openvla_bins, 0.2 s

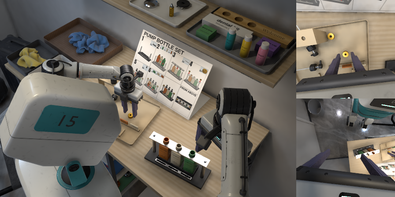R 184 181 850, 1 67 75, -54 -62 57, 128. L -87 67 1536, 2 67 74, 85 38 -37, 44. Base. Camera 1226, -1 -67 -74

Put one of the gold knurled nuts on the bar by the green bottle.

128 128 128 128 128 128 255 129 134 137 128 128 128 87 128 128 128
